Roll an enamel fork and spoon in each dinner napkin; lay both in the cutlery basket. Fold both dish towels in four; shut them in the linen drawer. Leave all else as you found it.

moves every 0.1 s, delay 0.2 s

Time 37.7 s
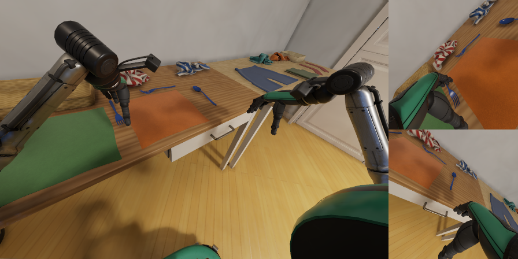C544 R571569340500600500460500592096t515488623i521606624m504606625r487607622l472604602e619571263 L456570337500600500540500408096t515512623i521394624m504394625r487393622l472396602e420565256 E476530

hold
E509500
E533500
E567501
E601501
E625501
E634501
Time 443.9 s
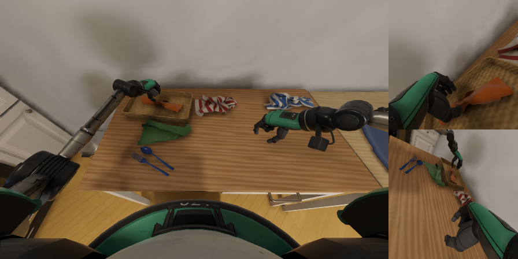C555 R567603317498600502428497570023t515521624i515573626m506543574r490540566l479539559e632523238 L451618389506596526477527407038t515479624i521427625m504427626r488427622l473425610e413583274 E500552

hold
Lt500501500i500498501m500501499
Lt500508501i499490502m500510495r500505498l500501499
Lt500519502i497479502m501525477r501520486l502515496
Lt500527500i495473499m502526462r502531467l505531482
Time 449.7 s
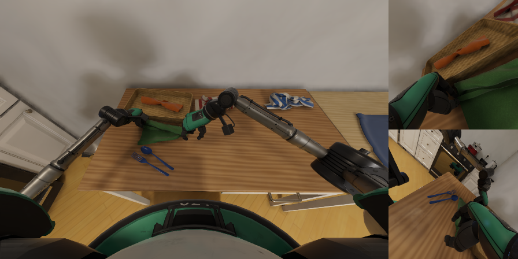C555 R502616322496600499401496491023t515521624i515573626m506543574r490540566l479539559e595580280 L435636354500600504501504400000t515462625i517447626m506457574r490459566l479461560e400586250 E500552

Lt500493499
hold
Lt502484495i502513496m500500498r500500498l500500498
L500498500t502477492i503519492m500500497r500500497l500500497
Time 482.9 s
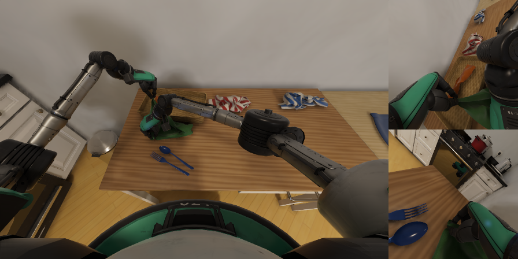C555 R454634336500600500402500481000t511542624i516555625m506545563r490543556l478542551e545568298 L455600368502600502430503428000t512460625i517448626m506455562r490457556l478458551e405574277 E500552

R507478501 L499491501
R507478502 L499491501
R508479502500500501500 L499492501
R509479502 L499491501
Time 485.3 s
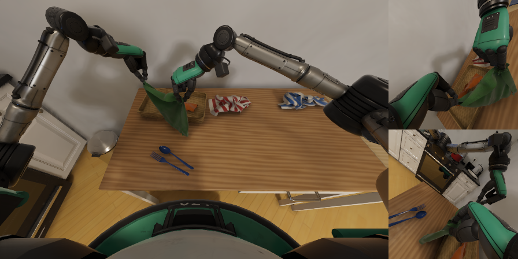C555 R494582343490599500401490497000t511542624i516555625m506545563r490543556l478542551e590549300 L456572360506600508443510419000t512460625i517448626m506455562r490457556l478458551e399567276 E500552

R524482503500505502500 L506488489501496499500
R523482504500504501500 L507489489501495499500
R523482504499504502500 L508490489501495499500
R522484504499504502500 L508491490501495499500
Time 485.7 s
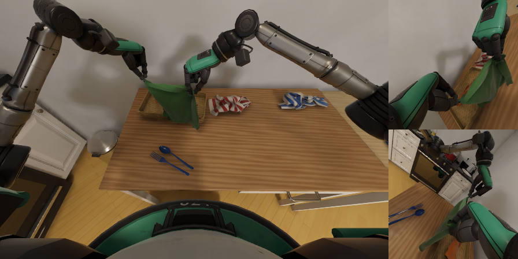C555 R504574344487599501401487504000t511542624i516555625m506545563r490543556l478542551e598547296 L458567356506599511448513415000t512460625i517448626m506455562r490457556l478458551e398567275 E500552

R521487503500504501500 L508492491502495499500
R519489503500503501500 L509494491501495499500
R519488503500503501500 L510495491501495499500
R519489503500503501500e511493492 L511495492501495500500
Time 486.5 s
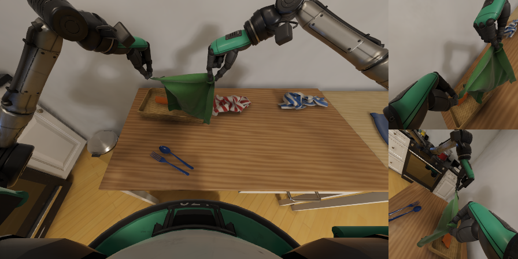C555 R520563347483599502402483514000t511542624i516555625m506545563r490543556l478542551e608543289 L466562348507599515461517410000t512460625i517449626m506455562r490457556l478458551e399567276 E500552

hold
hold
R500500501 L499500500
hold
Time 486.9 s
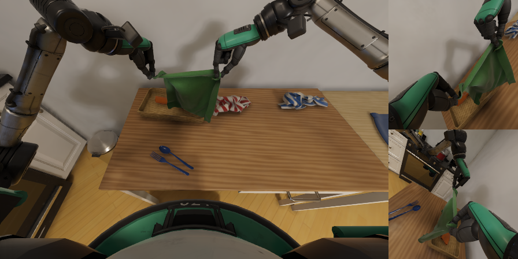C555 R524561348483598503403482516000t511542624i516555625m506545563r490543556l478542551e610542287 L469561347506598517464518408000t511460625i517449626m506455562r490457556l478458551e400567277 E500552

hold
hold
hold
hold
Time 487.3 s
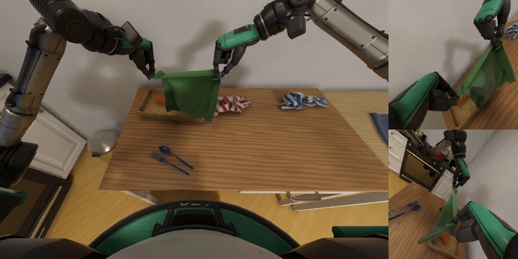C555 R524561348483598502403483516000t511542624i516555625m506545563r490543556l478542551e610542287 L469561347506598517464518408000t510460625i517449625m506455562r490457556l478458551e400567277 E500552

hold
hold
hold
hold
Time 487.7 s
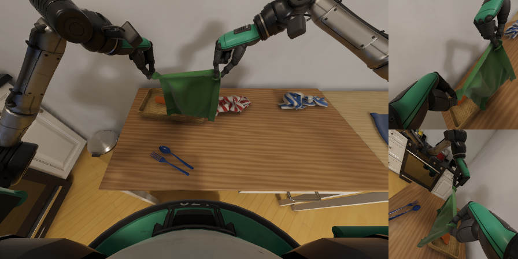C555 R524561348483598503403483516000t511542624i516555625m506545563r490543556l478542551e610542287 L469561347506598517464518408000t510460625i517450625m506455562r490457556l478458551e400567277 E500552

hold
hold
hold
hold
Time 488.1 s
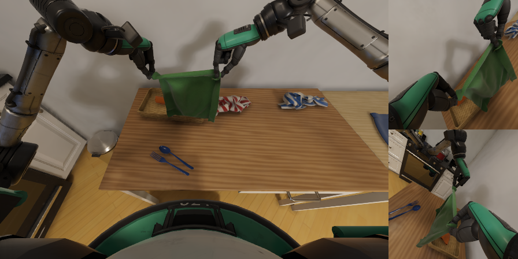C555 R524561348483598503403483516000t511542624i516555625m506545563r490543556l478542551e610542287 L469561347506598517464518408000t510460625i517450625m506455562r490457556l478458551e400567277 E500552

hold
hold
hold
hold
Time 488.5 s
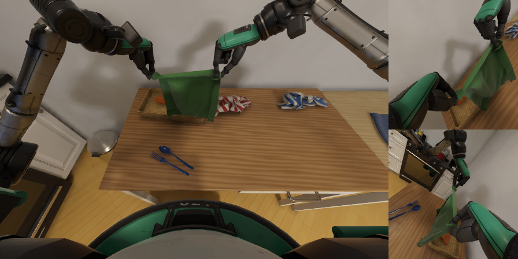C555 R524561348483598503403483516000t511542624i516555625m506545563r490543556l478542551e610542287 L469561347506598517464518408000t510460625i517450625m506455562r490457556l478458551e400567277 E500552

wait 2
B499496500
B497489500
B495480500
L504498499500500500500 B492472500
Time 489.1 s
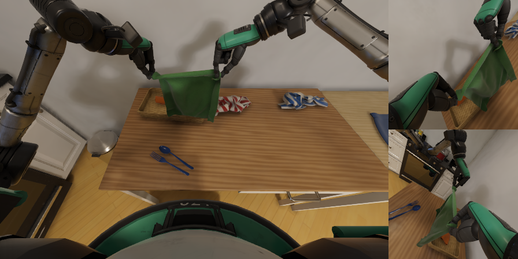C555 R524561348483599502403483516000t511542624i516555625m506545563r490543556l478542551e611542287 L469561347507598517464518408000t510460625i517450625m506455562r490457556l478458551e401567277 E500552

B490464500
B489457499
B488453499
L501500500 B486450500
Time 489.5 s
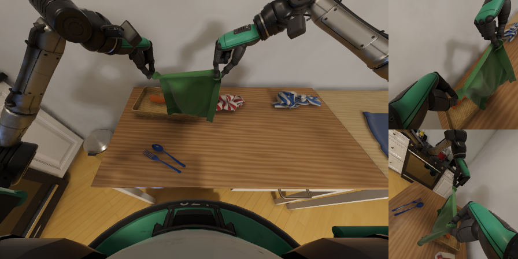C555 R524561348483599502403483516000t511542624i516555625m506545563r490543556l478542551e611542287 L469561347507598516464518408000t510460625i517450625m506455562r490457556l478458551e401567277 E500552

B486449500
B486448499
B487450499
B488454500
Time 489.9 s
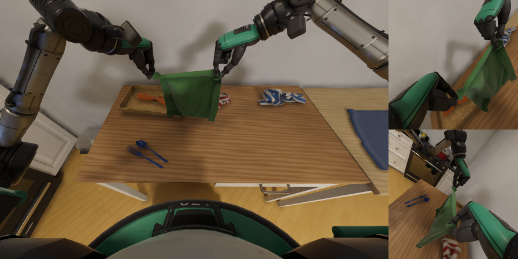C555 R524561348483598502403483516000t511542624i516555625m506545563r490543556l478542551e610542287 L469561347507598516464518408000t510460625i517450625m506455562r490457556l478458551e400567277 E500552

B489460500
B491466500
B493474500
B495482500
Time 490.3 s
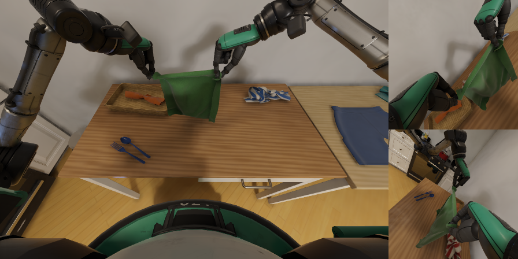C555 R524561348482598503403482516000t511542624i516555625m506545563r490543556l478542551e609542287 L468561347507598517464518408000t510460625i517450625m506455562r490457556l478458551e399567277 E500552

hold
hold
hold
hold
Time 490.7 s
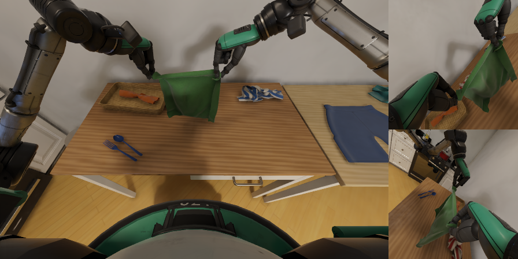C555 R524561348482598503403482516000t511542624i516555625m506545563r490543556l478542551e609542288 L468561347506598517464518408000t510460625i517450625m506455562r490457556l478458551e399567277 E500552

hold
hold
hold
hold
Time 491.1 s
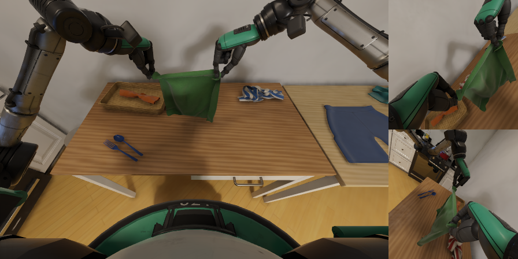C555 R524561348483599502403483516000t511542624i516555625m506545563r490543556l478542551e611542287 L469561347507598517464518408000t510460625i517450625m506455562r490457556l478458551e401567277 E500552

hold
hold
hold
R500499500498499499500 L502498501497504500500
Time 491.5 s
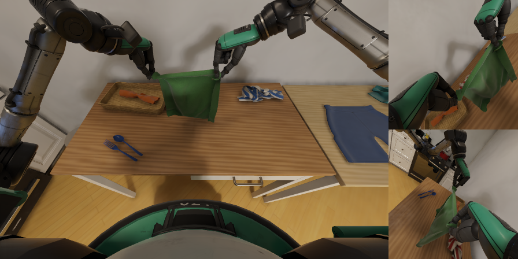C555 R524561348483598503403483516000t511542624i516555625m506545563r490543556l478542551e610542287 L469561347507598517464518408000t510460625i517450625m506455562r490457556l478458551e400567277 E500552

R499499501497498499500 L503496502494508501500
R498499502497498498500 L503495503492510501500
R498500502497498498500 L503495503492510501500
R498500502496498498500 L503495503492510501500
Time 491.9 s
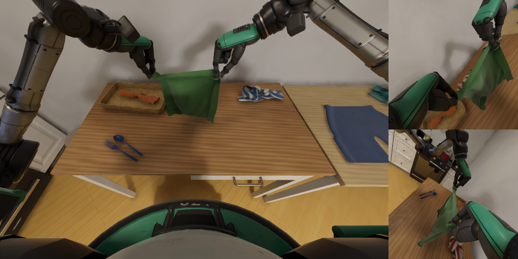C555 R524561348484599500402484515000t511542624i516555625m506545563r490543556l478542551e609542289 L469560347507599512459514410000t510460625i517450625m506455562r490457556l478458551e401567279 E500552

R498500502496498499500 L504495503492510501500
R498499502496498499500 L504496503492510500500
R497499502497499499500 L504496503492510500500
R497499502497498498500 L503495503492510501500
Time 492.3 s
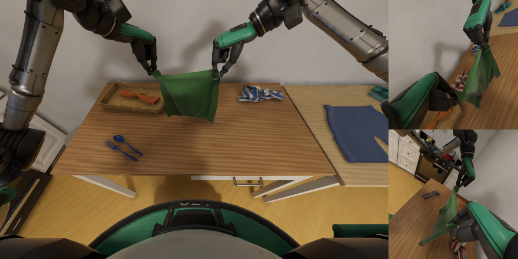C555 R523561349486599495402487513000t511542624i517555625m506545563r490543556l478542551e606541291 L470558348507600499447503416000t509460625i517451625m506455562r490457556l478458551e405564284 E500552

R498499502497498498500 L503495503492510501500
R498499502496498498500 L504495503492509501500
R498500502496499498500 L504496502492509501500
R498500502496498498500 L504496502492510501500t510479493e508486510
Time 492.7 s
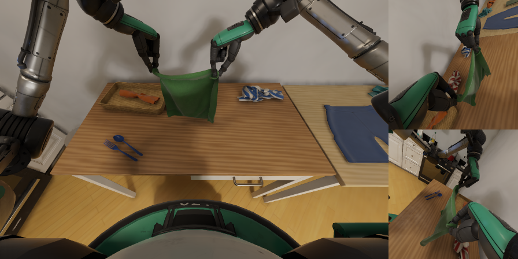C555 R522561349489599490401490511000t511542624i517555625m506545563r490543556l478542551e603541294 L472557349505599487435493424000t508459625i517452625m506455562r490457556l478458551e410560289 E500552

R498500502497498499500 L503496503493509501500e504483509
L502497502496506500500e501488505
hold
L500499499500500500500
